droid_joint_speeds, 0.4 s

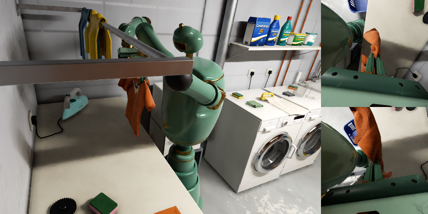R joints 166 38 -131 117 -44 73 -61, 338 -105 1291, 0 43 -90, 100 0 0, 3. L joints 122 25 -73 105 -111 140 126, 338 80 1302, 0 0 -100, 100 1 0, 5. Torso joints 380. Base. Camera 686 967 1638, -41 -80 -44, -91 41 9

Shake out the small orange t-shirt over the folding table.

[-0.34, -0.11, 0.61, -0.85, -0.45, 0.94, -0.22, 0.98, 0.62, -0.15, -0.42, -0.83, 0.03, 0.34, -0.89, 0.96, -0.001, 0.000, 0.000, 0.000]
